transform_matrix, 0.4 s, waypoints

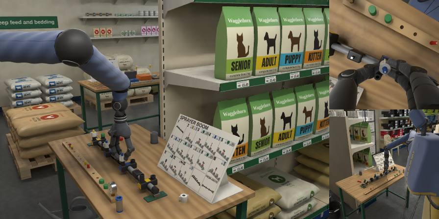R 335 -784 954, 0 0 -100, 37 93 0, 17, tips 0 -22 176, 15 18 177, -15 18 177. Base. Camera -946 -1317 1584, 93 23 -28, 24 -97 -1
matrix: -0.928 0.373 -0.004 0.335 0.373 0.928 0.001 -0.784 0.004 0.000 -1.000 0.954; gripper: 0.017; thumb: 0.000 -0.022 0.176; index: 0.015 0.018 0.177; middle: -0.015 0.018 0.177
base: 0.000 0.000 0.000

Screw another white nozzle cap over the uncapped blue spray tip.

matrix: -0.730 0.684 0.002 0.335 0.684 0.730 0.002 -0.782 0.000 0.003 -1.000 0.953; gripper: 0.001; thumb: 0.000 0.003 0.165; index: 0.015 0.003 0.172; middle: -0.015 0.000 0.170
